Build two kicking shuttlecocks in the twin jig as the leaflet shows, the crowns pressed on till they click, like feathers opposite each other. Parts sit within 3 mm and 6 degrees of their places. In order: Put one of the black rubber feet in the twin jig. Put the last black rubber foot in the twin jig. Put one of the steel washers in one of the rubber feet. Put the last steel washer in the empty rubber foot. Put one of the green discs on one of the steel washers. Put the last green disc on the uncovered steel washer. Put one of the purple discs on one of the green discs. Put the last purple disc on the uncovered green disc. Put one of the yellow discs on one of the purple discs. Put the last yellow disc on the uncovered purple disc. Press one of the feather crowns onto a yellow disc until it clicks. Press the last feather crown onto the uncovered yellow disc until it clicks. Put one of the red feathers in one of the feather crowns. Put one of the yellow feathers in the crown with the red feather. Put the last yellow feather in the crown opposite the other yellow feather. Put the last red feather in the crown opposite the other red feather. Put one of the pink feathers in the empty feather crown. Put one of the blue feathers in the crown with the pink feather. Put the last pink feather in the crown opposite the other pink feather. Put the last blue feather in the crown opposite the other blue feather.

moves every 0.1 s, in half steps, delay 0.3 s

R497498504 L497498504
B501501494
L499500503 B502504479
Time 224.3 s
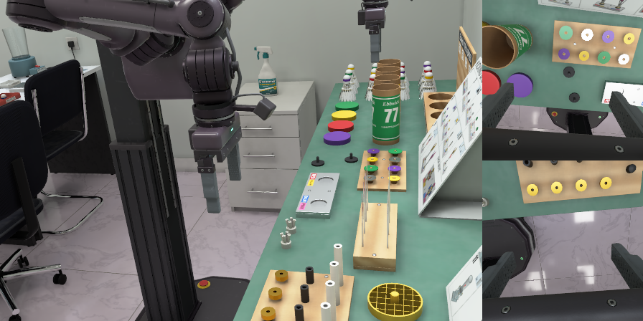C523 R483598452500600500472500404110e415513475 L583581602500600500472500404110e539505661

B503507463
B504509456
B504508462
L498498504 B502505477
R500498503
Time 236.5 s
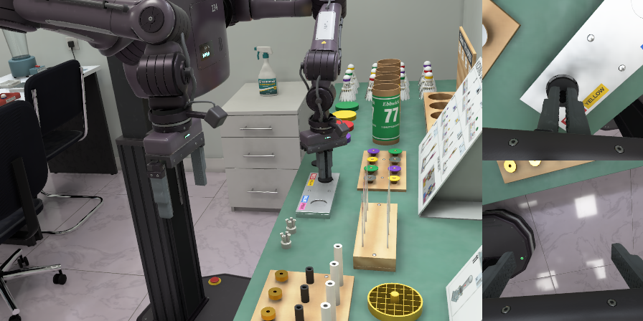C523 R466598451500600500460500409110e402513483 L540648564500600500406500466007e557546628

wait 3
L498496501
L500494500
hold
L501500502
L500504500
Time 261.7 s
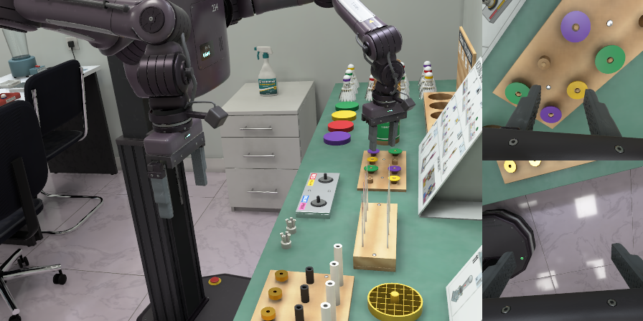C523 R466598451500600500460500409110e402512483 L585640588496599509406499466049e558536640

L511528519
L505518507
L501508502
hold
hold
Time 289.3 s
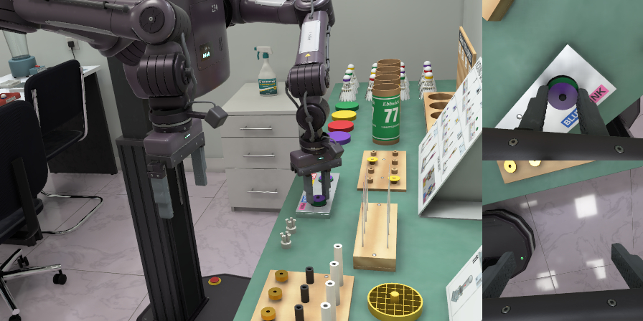C523 R466598450500600500460500409110e401513483 L531648533500600500406500466032e543546599

L500498503500500500508
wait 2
L500494503
L501472504
L507450513
L525454541
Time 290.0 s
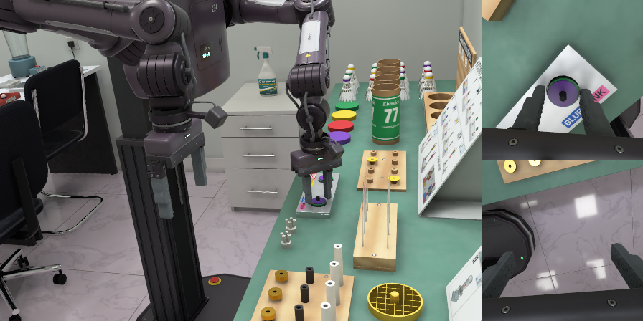C523 R466598451500600500460500409110e401513483 L532648533500600500406500466040e543547599

L547470570500500500504
L559488583e540482573
L562500583e533482570
L560504580
L560504577500500500497
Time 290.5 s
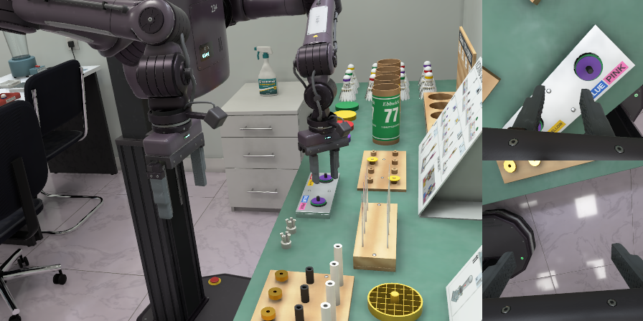C523 R466598451500600500460500409110e401513483 L539639543500600500406500466040e549541608

L561504579
L564504580
L565504581e509488565
L568504582
L569504579
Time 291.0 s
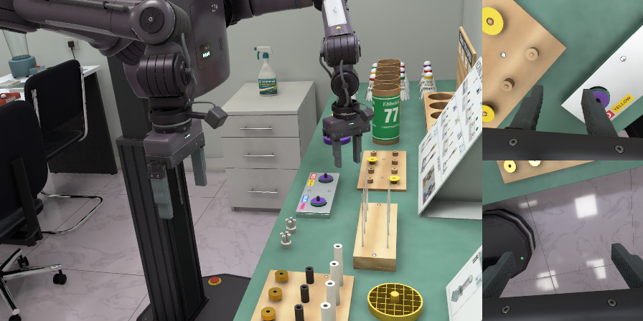C523 R466598450500600500460500409110e401513483 L557640565500600500406500466042e557538630

L565508577
L546518553
L523526525
L506522508
L498512504
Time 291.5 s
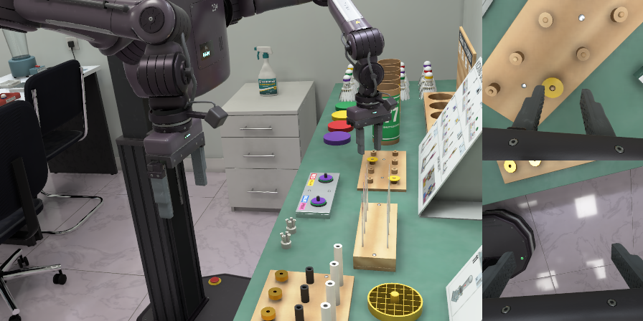C523 R466598451500600500460500409110e401513483 L575642586500600500406500465041e559536648

L497504502
hold
hold
hold
L499508498
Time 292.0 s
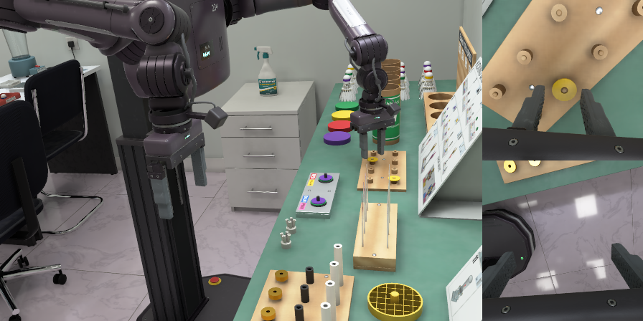C523 R466598450500600500460500409110e401513483 L577646588500600500406500466041e559539649

L497518495
L496516498
L500508503
L500502503
hold
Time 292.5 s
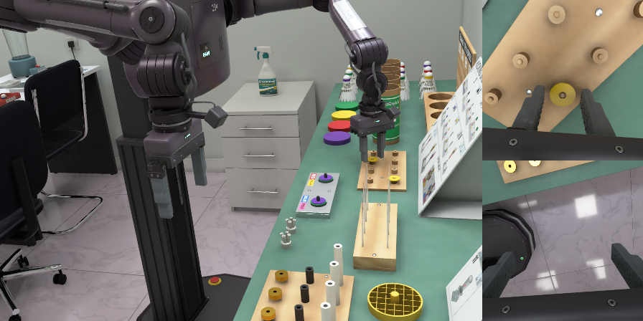C523 R466598450500600500460500409110e402513483 L577649587500600500406500466041e559540648

L498500501500500500478
hold
hold
L498498504
hold
L500498503
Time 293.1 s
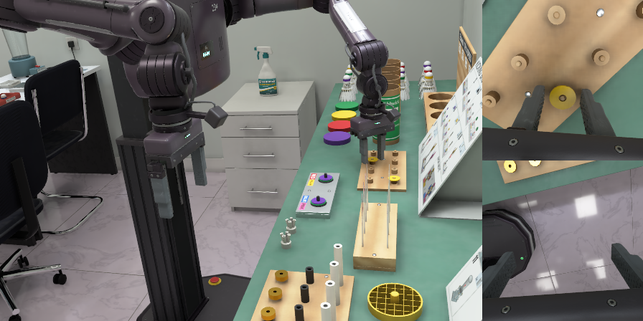C523 R466598451500600500460500409110e401513483 L577650587500600500406500466041e559541648

L498494501
L496476501e498480494
L489458495e499472498
L464456477
L435468460
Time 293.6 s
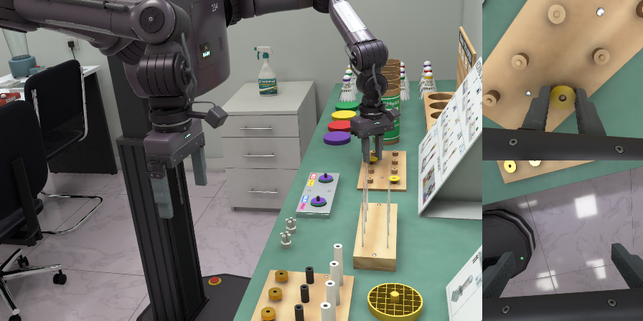C523 R466598451500600500460500409110e401513483 L577650587500600500406500466028e559541648

L421480455
L417490453
L417498453e497506448
L420500454e496508446
L425500453e494512447
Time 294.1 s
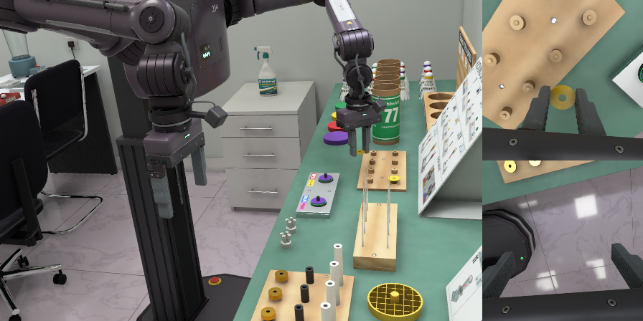C523 R466598451500600500460500409110e401513483 L564640579500600500406500465028e559536644

L431500458e493512449
L457510474e495510462
Re505500497 L481524491
L494524502
L498512504
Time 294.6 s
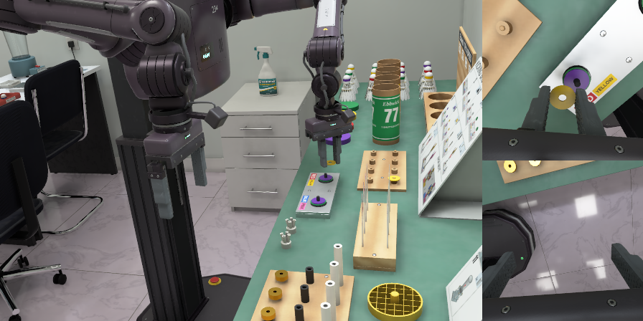C523 R466598450500600500460500409110e401513483 L543640565500600500406500466028e557539630

hold
hold
hold
L500500503
hold
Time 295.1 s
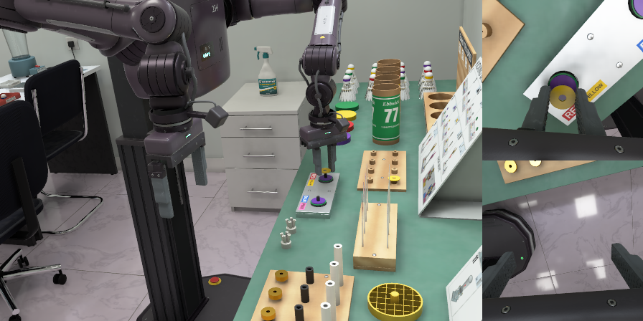C523 R466598451500600500460500409110e402513483 L541645564500600500406500465028e557542628

hold
L501500502
L500504500
L499506498
L500506497
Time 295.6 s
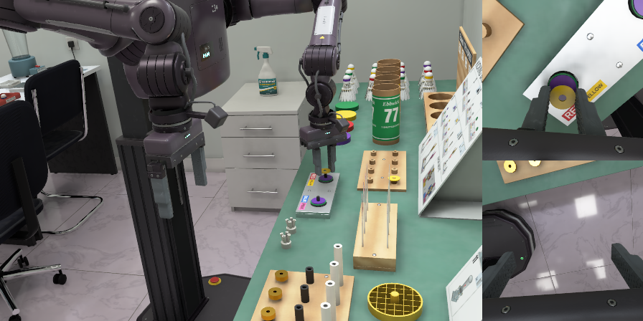C523 R466598451500600500460500409110e402513483 L541645564500600500406500466028e557542628

L500504500e499498488
L501504504
L501504504
L498506504
L500504503
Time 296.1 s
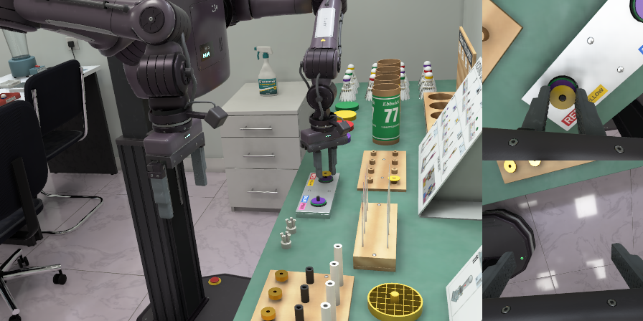C523 R466598450500600500460500409110e402513483 L541647563500600500406500466028e557542627

hold
hold
hold
L498500504500500500515
L498500504500500500508
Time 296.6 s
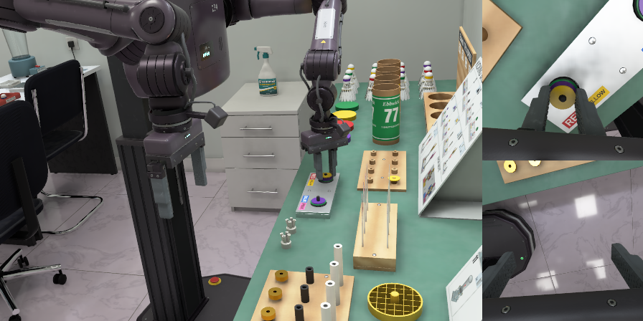C523 R466598451500600500460500409110e402512483 L541648563500600500406500466028e557543627

hold
hold
hold
L500498503
L500486500
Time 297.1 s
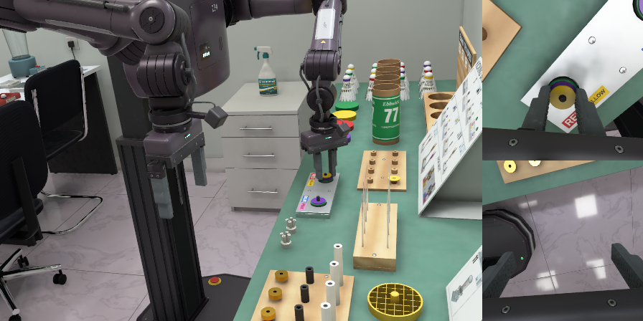C523 R466598450500600500460500409110e402512483 L541648564500600500406500466030e557543627

L502464499
L521454495500500500505
L553464489
L580480485
L591496487e496490483
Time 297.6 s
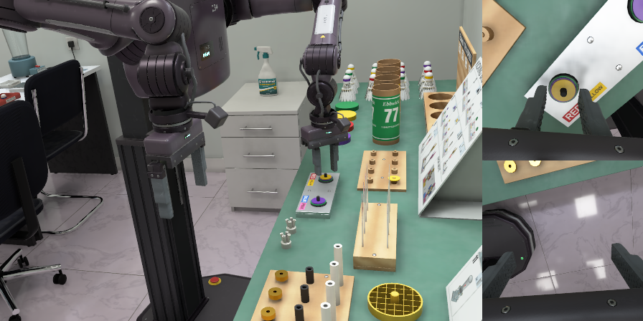C523 R466598451500600500460500409110e402512483 L542643563500600500406500466036e557541627

L592508488
L590508485
L587508484
L586506483
L570512487
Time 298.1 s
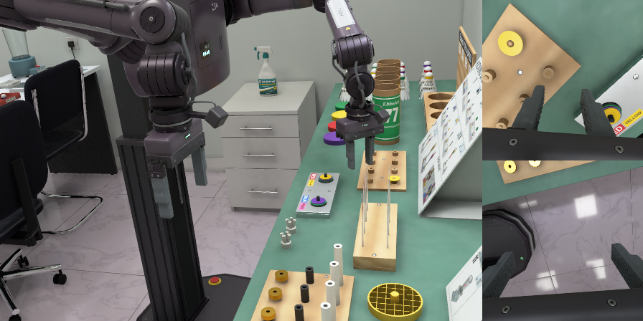C523 R466598450500600500460500409110e402512483 L565641559499600500406500466041e556538626

L536522492
L512524499
L501514502
L500506503
hold
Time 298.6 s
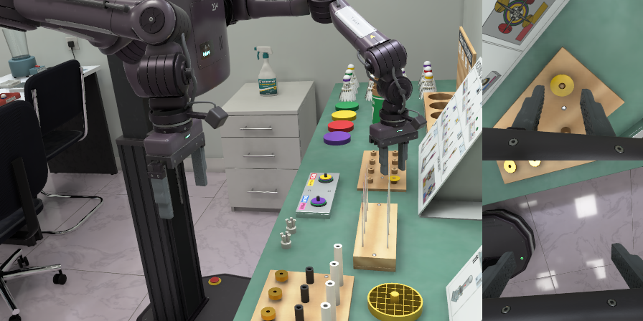C523 R466598450500600500460500409110e402512483 L582645555499600500406500466041e553543616

hold
hold
L499508498
L498516497
L497516500
L498508501
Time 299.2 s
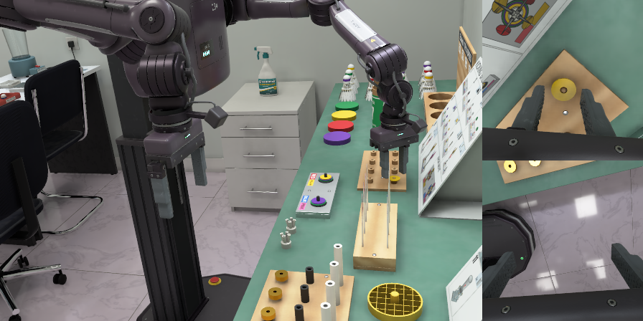C523 R466598450500600500460500409110e402512483 L583647555500600500406500466041e553544615

L497502502
hold
hold
L500498503500500500478
hold
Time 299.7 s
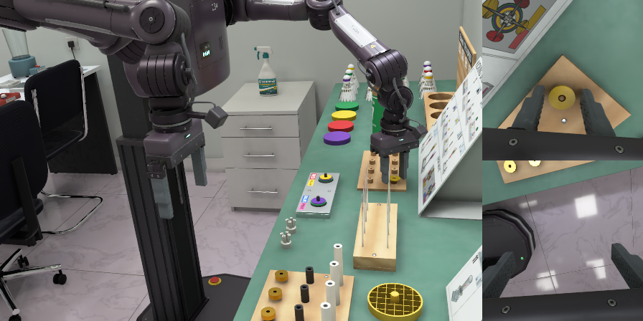C523 R466598450500600500460500409110e402512483 L583650554500600500406500466041e552547613

hold
hold
hold
hold
L498494504
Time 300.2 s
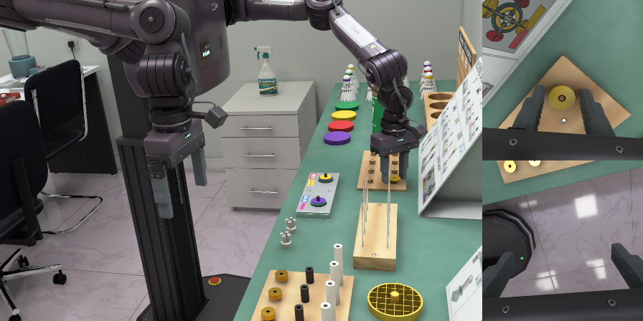C523 R466598450500600500460500409110e402512483 L583650554500600500406500466033e551547613

L494474502
L486454498
L456456487e503468500
L425468475
L411482468
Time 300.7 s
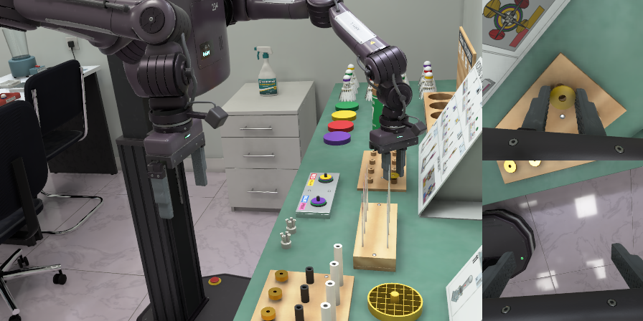C523 R466598450500600500460500409110e402512483 L582646553500600500406500466028e552545614

L411488465
L408494467
L411492468
L410494466
L408496465e476502456
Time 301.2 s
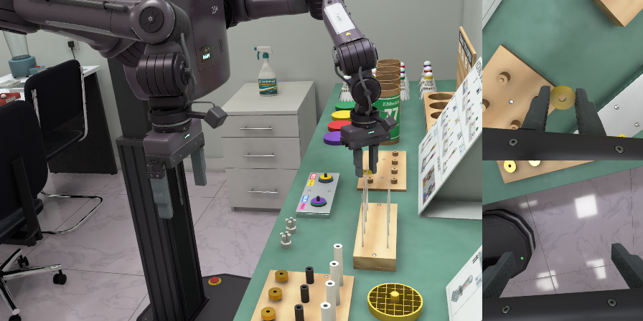C523 R466598450500600500460500409110e401513484 L561640545500600500406500466028e552540613

L411494465
L416498469
L446516482
L481528494
L497526500
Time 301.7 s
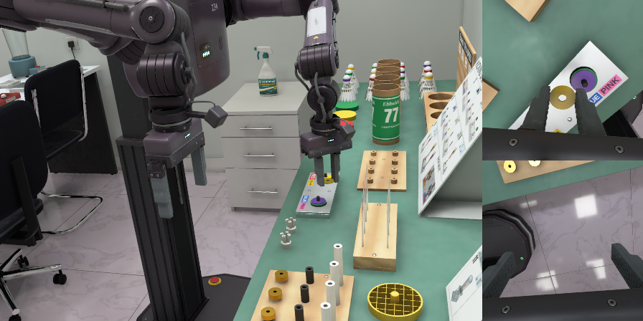C523 R466598450500600500460500409110e402512483 L536639535500600501406500466028e546541603

L501514502
hold
hold
hold
hold
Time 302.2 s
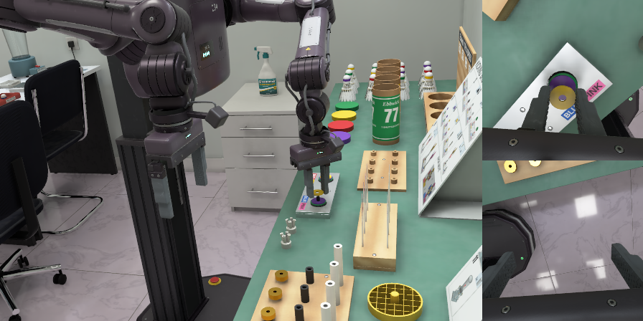C523 R466598451500600500460500409110e402512483 L531644533500600500406500466028e543545599

hold
L500502503
L498504501
L498504501
L501504502
L501506502
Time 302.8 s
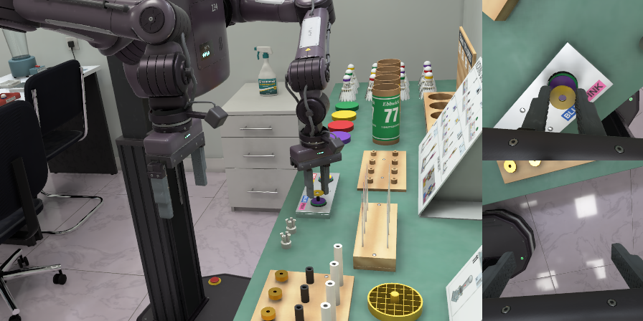C523 R466598451500600500460500409110e402512483 L531645533500600500406500466028e543545599

L500504500
L499504498
L498504501
L498504504
L500504503
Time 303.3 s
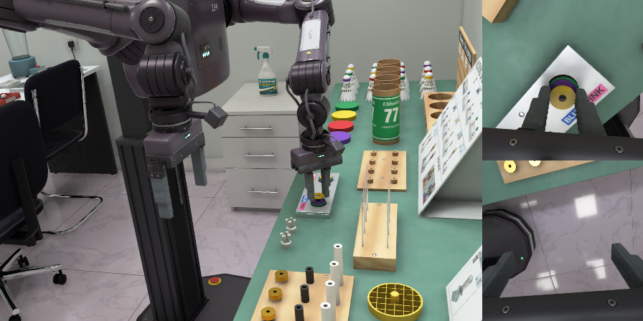C523 R466598451500600500460500409110e402512483 L532646532500600500406500466028e543546599

L500502503
hold
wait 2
R498502504
R497510507502498499500e498518494
R497516510503498498500e494526492
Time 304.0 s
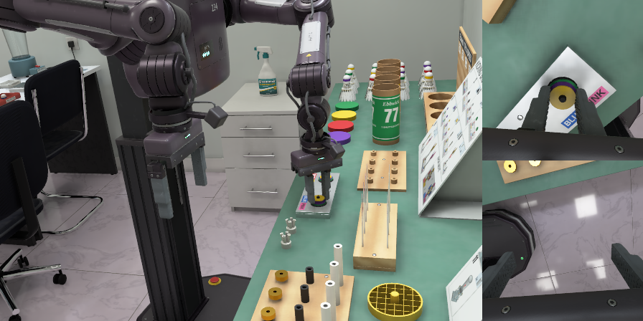C523 R466598451500600500460500409110e402512483 L532648532500600500406500466028e542547599

R498524514503496498500e493530490
R498532518505494497500e495536489
R503538522505492497500e498542487
R509540526505490497500e501548484
R516544533507488495500e503552483
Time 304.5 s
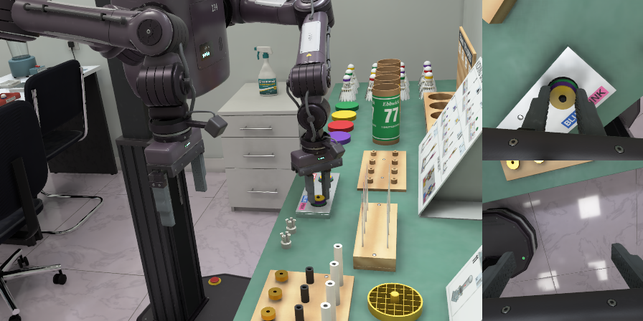C523 R466603452501600503462503408110e400516483 L532648532500600500406500466028e542547599

R521546536507484495500e507554483
R526546540505480497500e516550481
R533542543503478498500e524552478
R539538544502476499500e530548476
R540532543500472497500e535538477
